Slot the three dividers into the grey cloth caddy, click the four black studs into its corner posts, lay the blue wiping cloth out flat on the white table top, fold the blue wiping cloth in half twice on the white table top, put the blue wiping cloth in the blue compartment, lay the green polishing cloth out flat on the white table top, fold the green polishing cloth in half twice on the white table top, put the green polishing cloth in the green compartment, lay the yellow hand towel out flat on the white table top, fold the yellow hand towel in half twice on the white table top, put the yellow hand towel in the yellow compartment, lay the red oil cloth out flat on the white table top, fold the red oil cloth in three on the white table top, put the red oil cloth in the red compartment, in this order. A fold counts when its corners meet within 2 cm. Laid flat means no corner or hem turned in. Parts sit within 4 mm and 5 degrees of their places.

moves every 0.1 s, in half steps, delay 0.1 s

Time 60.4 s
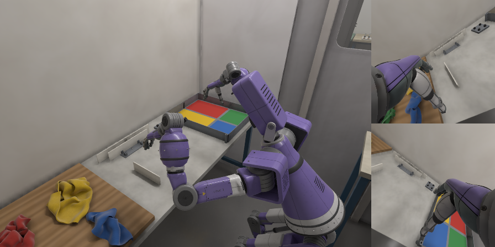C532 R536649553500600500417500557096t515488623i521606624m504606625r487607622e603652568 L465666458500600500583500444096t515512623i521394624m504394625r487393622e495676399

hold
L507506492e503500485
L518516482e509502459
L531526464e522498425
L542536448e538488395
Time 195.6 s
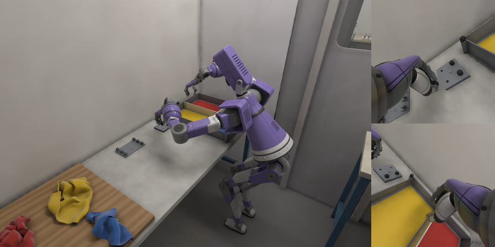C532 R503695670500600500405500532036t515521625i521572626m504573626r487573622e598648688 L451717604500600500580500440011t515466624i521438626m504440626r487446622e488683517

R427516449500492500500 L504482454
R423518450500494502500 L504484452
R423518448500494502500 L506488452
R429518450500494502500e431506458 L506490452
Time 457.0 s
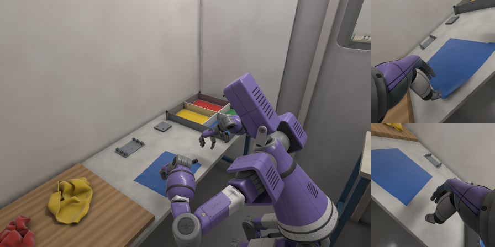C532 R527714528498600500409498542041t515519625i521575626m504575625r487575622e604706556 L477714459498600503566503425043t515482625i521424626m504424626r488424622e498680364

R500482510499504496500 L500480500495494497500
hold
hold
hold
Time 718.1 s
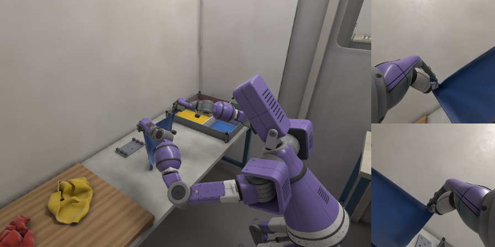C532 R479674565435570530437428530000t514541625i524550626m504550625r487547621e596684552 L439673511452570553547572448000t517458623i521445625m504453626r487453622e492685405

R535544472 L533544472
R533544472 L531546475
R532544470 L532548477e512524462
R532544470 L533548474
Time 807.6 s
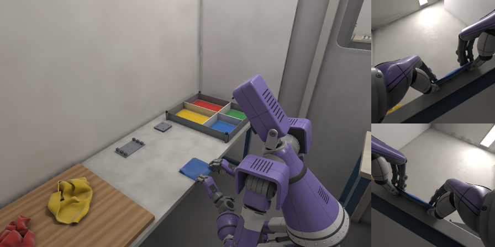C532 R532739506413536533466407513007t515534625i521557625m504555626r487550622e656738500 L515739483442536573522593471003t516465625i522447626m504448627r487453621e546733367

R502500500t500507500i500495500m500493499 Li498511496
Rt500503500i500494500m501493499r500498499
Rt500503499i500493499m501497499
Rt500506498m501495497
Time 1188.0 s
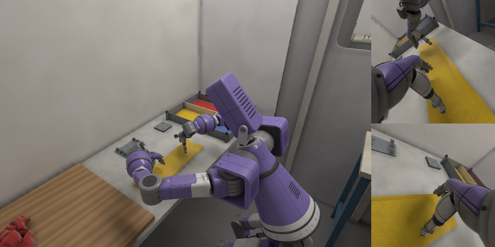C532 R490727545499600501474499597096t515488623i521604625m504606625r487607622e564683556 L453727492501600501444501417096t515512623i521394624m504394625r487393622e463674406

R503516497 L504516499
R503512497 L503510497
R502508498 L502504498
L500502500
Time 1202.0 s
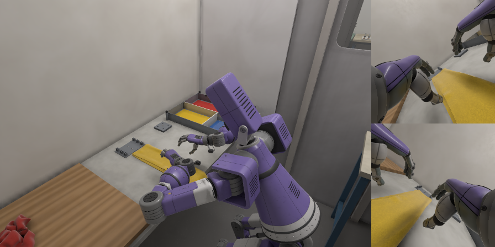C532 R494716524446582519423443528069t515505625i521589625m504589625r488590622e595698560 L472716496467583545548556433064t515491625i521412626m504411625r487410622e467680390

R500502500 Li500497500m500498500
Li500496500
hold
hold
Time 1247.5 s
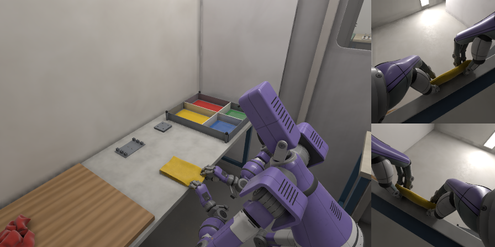C532 R520738491412536531466407511013t516531626i522557627m504560627r487558623e622718521 L506739471445536575521593471012t515468625i521440627m503442627r488450622e513717362

Rt500516495i498489496m500490497r501495498 Lt501484495i499514496m501508496r500501500
Rt501522492i498485494m500488496r502494497 Lt501479493i499516495m501509495
R500506500r502493497
Rr501495498
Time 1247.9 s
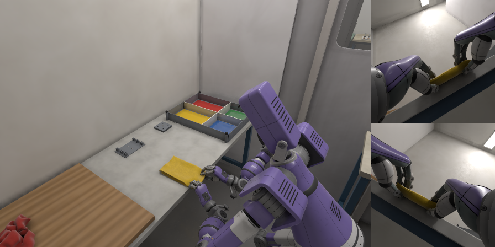C532 R520738491412536532466407511008t516534625i521557627m504559627r487556623e622718521 L506739471445536575521593471008t516465625i522442627m503442627r487451622e513717362

hold
R498502502r501495498 L496498501498500498500
R497492503497500495500 L495490503495502497500
R495478505496500491500 L493478506493502495500m501509496
R492466508496500491500 L489464507492500493500
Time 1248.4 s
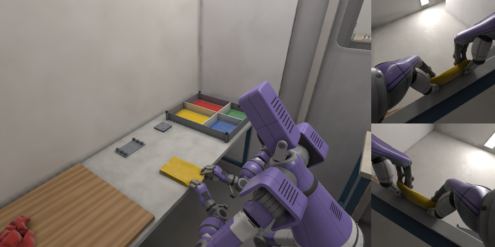C532 R520737491413537531465407512008t516535625i521557627m503558627r487555623e622718522 L505738471446537575522593470007t516464624i522442627m503442627r487452622e513716361

R490456510495500489500 L488454509490502494500
R488452511495500489500 L486452509490502494500
R483446514495500489500e491466525 L480448513490502492500
R477444517495498487500 L473446518488504492500e472460504
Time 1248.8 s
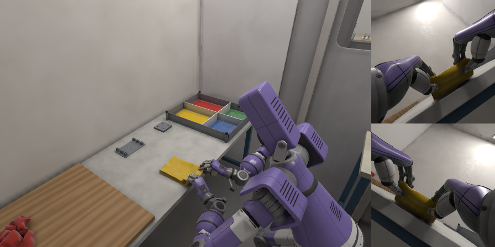C532 R517729493416545530457411515006t516535625i521557627m504556626r488553622e623713525 L503729473448545573526589463006t516464624i523442627m504443627r487452622e509711360

R471440519495498487500 L468440522488504492500
R472440521495498489500 L466438520488504492500
R472442523495498489500 L470438521488504492500
R470444523497498486500e478448521 L477440524490502492500e473454518
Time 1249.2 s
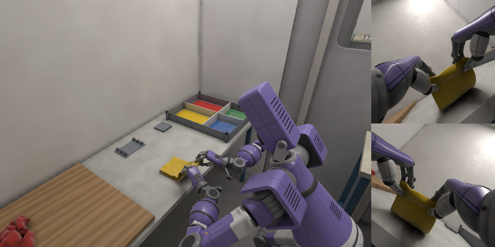C532 R512717496420554527449416517006t516534625i521557627m504555626r488553622e619705530 L497717477453554570530584455006t516464624i523443626m504443626r487452622e504702361

R470444521497498486500 L475442524490502492500
R472444521495498487500 L472448521488504492500i498514495
R472442521495498487500 L469446519488504494500
R470442521495498489500t501520493e476444513 L467444520490504494500
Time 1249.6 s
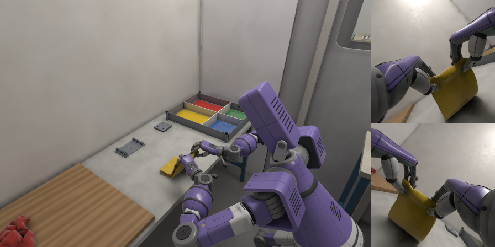C532 R505705501426563524440422519006t516534625i521556627m504555626r488553622e614694534 L491705482459563566533578447006t516465625i522443626m504443626r487452622e498692364

R468446522496498491500 L468444522490504494500r500501500
R466446522498498490500 L468442523491504496500t501481493m501508497e484444520
R468444523498498492500 L470444521493502495500
R471442525498498492500 L467446520493502495500i498514495
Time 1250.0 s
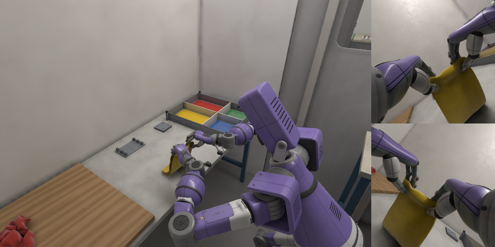C532 R499693506431569521434428520006t516534625i521556627m504555626r488552621e609683536 L484693487463569562535573441006t516465625i522443626m504444626r487452622e495681368

R469442525498500492500 L466448520493504495500
R462442525496500493500e475446497 L466446520493504495500
R462444523496500491500 L466444520491504496500
R468444522498500490500 L466444520491504496500
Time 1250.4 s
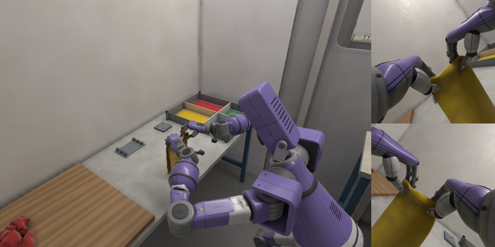C532 R491681511435573519430432521006t516534625i521556627m504555626r488552621e604672536 L477681491467573559536568436006t516465625i522444627m504445626r487453622e493671372

R474448520 L469448519e499452523
R476448520500498498500 L471448519
R481452517 L477452515500502500500
R481450517 L481450515
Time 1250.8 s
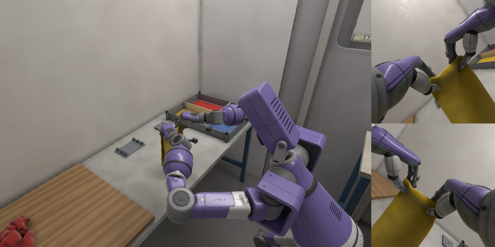C532 R485669515438577517426436521006t516534625i521556627m504554626r488552621e600663535 L471670496470576557536565433006t516466625i522444626m504445626r487453622e492661377

R481452517e488466492 L485450514
R483452516 L484448512500502500500
R483448516 L484446512
R483450514 L484448512
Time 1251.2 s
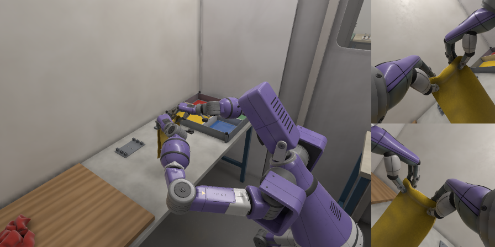C532 R481658518438577517426436521006t517534625i521556627m504554626r488552621e597657533 L467658499471576558535565432006t517466625i522444626m504445626r487453622e493655381

R487458513 L486458511e506470517
R492468510 L490468508500502500500
R497480507 L495482505
R498492502 L496494501
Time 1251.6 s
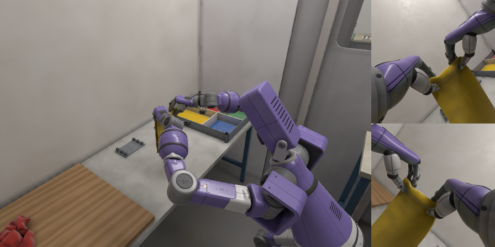C532 R478649521438577517426436521006t517534625i521556627m504554626r488552621e594651530 L464649501472576558534565432006t517466625i522444626m504445626r487453622e494649385

hold
hold
hold
hold
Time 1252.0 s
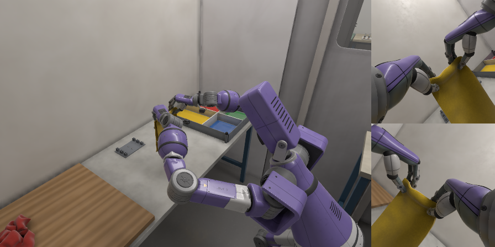C532 R478648521438577517426436521006t517534625i521556627m504554626r488552621e594651530 L464648502472576558534565432006t517466625i522444626m504445626r487453622e494648385

hold
hold
hold
hold
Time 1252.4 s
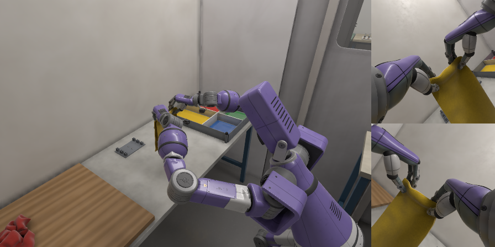C532 R478648521438577517426436521006t517534625i521556627m504554626r488552621e594651530 L464648502472576558534565432006t517466625i522444626m504445626r487453622e494648385

hold
hold
hold
hold
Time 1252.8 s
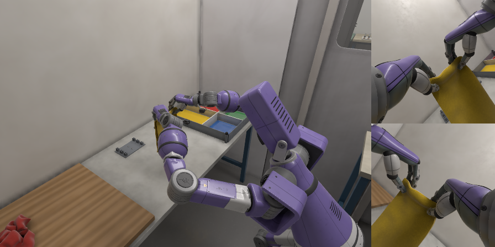C532 R478648521438577517426436521006t517534625i521556627m504554626r488552621e594651530 L464648502472576558534565432006t517466625i522444626m504445626r487453622e494648385

hold
hold
hold
hold
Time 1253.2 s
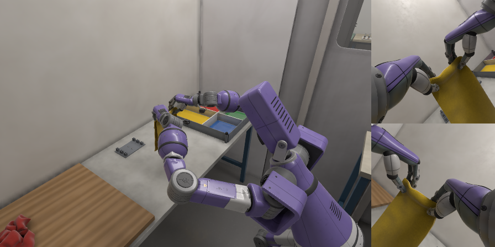C532 R478648521438577517426436521006t517534625i521556627m504554626r488552621e594651530 L464648502472576558534565432006t517466625i522444626m504445626r487453622e494648385

hold
hold
hold
hold
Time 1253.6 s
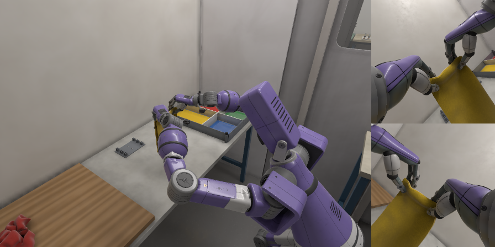C532 R478648521438577517426436521006t517534625i521556627m504554626r488552621e594651530 L464648502472576558534565432006t517466625i522444627m504445626r487453622e494648385

hold
hold
hold
hold
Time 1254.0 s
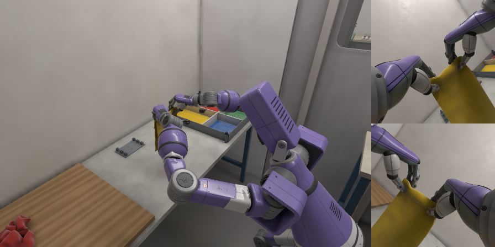C532 R478648521438577517426436521006t517534625i521556627m504554626r488552621e594651530 L464648502472576558534565432006t517466625i522444626m504445626r487453622e494648385

hold
hold
hold
hold
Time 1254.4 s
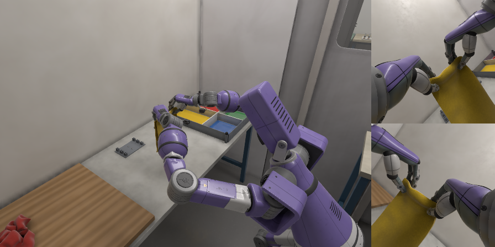C532 R478648521438577517426436521006t517534625i521556627m504554626r488552621e594651530 L464648502472576558534565432006t517466625i522444626m504445626r487453622e494648385

hold
hold
hold
hold
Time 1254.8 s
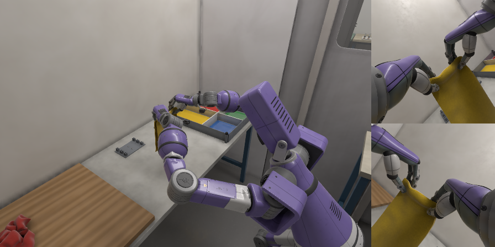C532 R478648521438577517426436521006t517534625i521556627m504554626r488552621e594651530 L464648502472576558534565432006t517466625i522444626m504445626r487453622e494648385

hold
hold
hold
hold
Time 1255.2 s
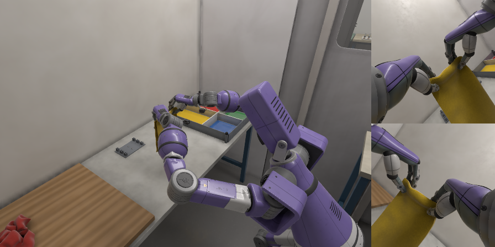C532 R478648521438577517426436521006t517534625i521556627m504554626r488552621e594651530 L464648502472576558534565432006t517466625i522444626m504445626r487453622e494648385

B501499500
B502497500
B504494500
B505491500
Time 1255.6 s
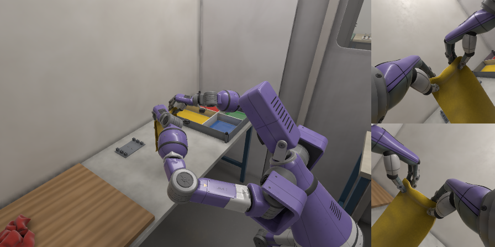C532 R478648521438577517426436521006t517534625i521556627m504554626r488552621e594651531 L464648502472576558534565432006t517466625i522444626m504445626r487453622e494648386

B506489500
B508486500
B509484500
B511481500
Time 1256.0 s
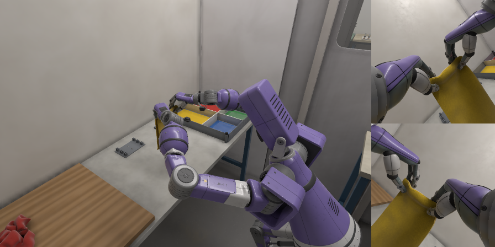C532 R478648527438577517426436521006t517534625i521556627m504554626r488552621e594651536 L464648507472576558534565432006t517466625i522444627m504445626r487453622e495648391

B512479500
B513477500
B514474501
B515472501
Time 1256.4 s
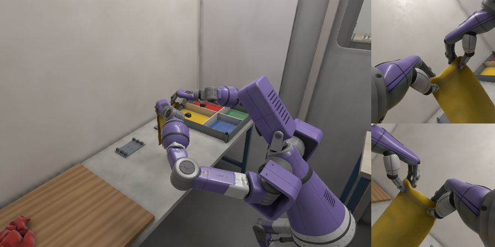C532 R480648537438577517426436521006t517534625i521556627m504554626r488552621e596651547 L466648518472576558534565432006t517466625i522444627m504445626r487453622e496648402

B516470500
B518469500
B519468500
B519466500
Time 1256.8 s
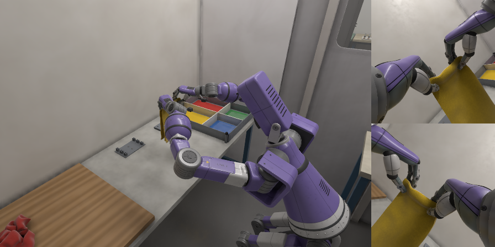C532 R482648552438577517426436521006t517534625i521556627m504554626r488552621e598651561 L468648532472576558534565432006t517466625i522444626m504445626r487453622e498648416

B519465500
B521463500
B521462501
B522461501
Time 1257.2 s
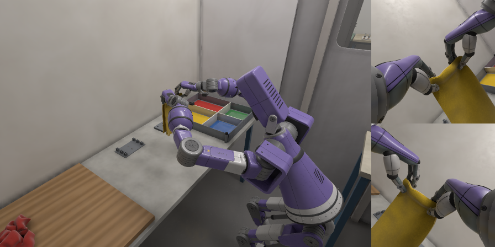C532 R484648569438577517426436521006t517534625i521556627m504554626r488552621e600651579 L470648550472576558534565432006t517466625i522444627m504445626r487453622e501648434

B522461500
B522460500
B522460500
B522461500
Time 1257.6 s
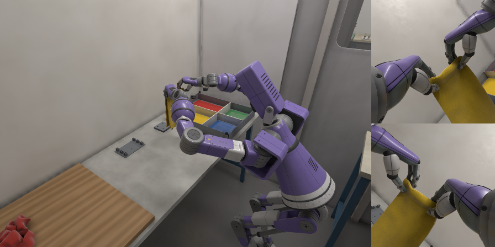C532 R486648589438577517426436520006t517534625i521556627m504554626r488552621e603651598 L472648569472576558534565432006t517466625i522444627m504445626r487453622e503648453

B523461500
B523460501
B522461501
B521462500
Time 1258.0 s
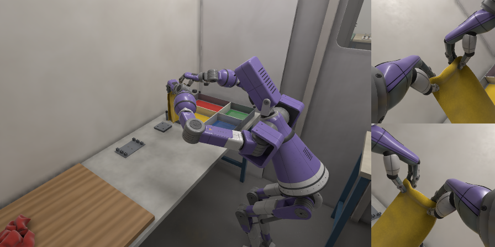C532 R489648608438577517426436520006t517534625i521556627m504554626r488552621e605651618 L475648589471576558534565432006t517466625i522444627m504445626r487453622e506648473

B520463500
B520464500
B520465500
B519467500
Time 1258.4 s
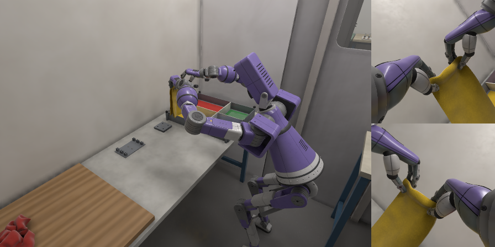C532 R491648627438577517426436520006t517534625i521556627m504554626r488552621e607651637 L477648607471576558534565432006t517466625i522444627m504445626r487453622e508648491

B518468501
B517470501
B516471500
L500500500 B515473500
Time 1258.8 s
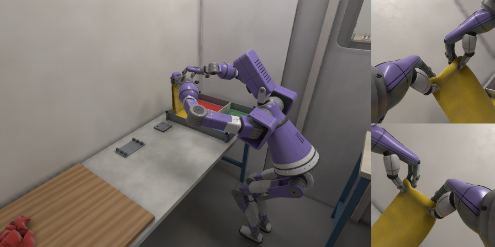C532 R493648643438577517426436520006t517534625i521556627m504554626r488552621e609651653 L479648623471576558534565432006t517466625i522444627m504445626r487453622e510648507

B513476500
B512478500
B511481500
B510483500
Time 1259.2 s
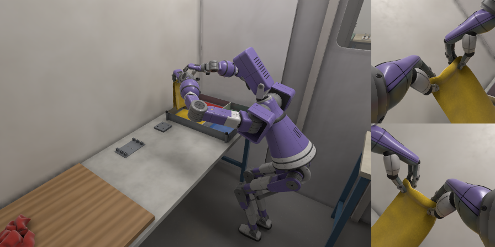C532 R495648655438577517426436520006t517534625i521556627m504554626r488552621e611651665 L481648636471576558534565432006t517466625i522444626m504445626r487453622e512648519

B508485500
B507488500
B505490500
B504493500
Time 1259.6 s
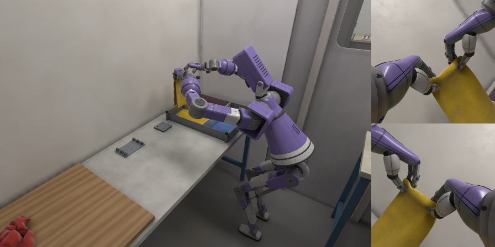C532 R496648663438577517426436520006t517534625i521556627m504554626r488552621e612651673 L482648643471576558534565432006t517466625i522444626m504445626r487453622e513648527

B503496500
hold
hold
hold
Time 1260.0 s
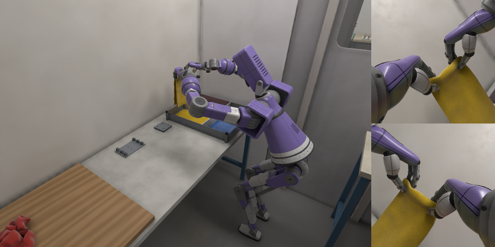C532 R496648665438577517426436520006t517534625i521556627m504554626r488552621e612651675 L482648646471576558534565432006t517466625i522444626m504445626r487453622e513648529

hold
hold
hold
hold
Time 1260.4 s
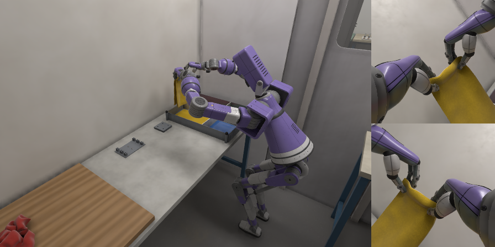C532 R496648665438577517426436520006t517534625i521556627m504554626r488552621e612651675 L482648646471576558534565432006t517466625i522444626m504445626r487453622e513648529

hold
hold
R500500500 L500500500
hold
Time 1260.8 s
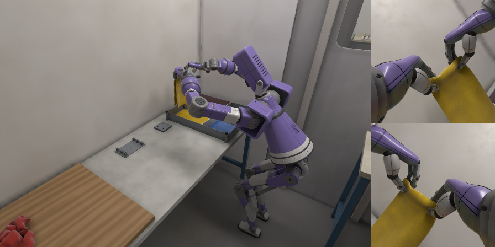C532 R496648665438577517426436520006t517534625i521556627m504554626r488552621e612651675 L482648646471576558534565432006t517466625i522444626m504445626r487453622e513648529

hold
hold
hold
R494502512500500502500 L492500512
R485506524500502502500 L485502524502500502500
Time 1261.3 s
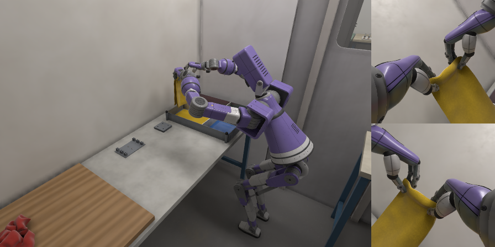C532 R496648665438577517426436520006t517534625i521556627m504554626r488552621e612651675 L482648646471576558534565432006t517466625i522444626m504445626r487453622e513648529

R476510540501504504500 L476508538505500503500
R472508549501504506500 L467510544505502503500
R469508552504502507500 L464510549505502503500
R467508554504504507500 L463508553507500503500
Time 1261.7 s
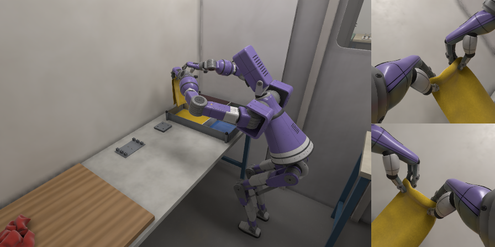C532 R491650673436575518428434521006t516534625i521556627m504554626r488552621e610653674 L477650653471574560533567433006t517466625i522444627m504445626r487453622e513650537

R467508554501504506500 L461510554507500503500
R467510553501504506500e477504487 L462510549507500505500e513504561
R470516548504504507500 L465514545507500505500
R472520541504504507500 L466516538507498505500
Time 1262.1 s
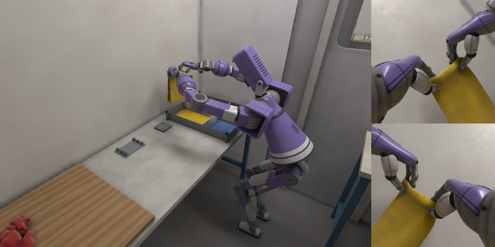C532 R484652684433572521432430522006t516534625i521556627m504554626r488552621e604655671 L469652665470571563531570436006t517465625i522444627m504445626r487453622e515652550

R474526532502504508500 L470524531507498503500
R476528522504504507500 L474528522505498503500m500508496
R483530514503504505500 L483532514505496503500
R487532507501502504500 L489534507505498503500
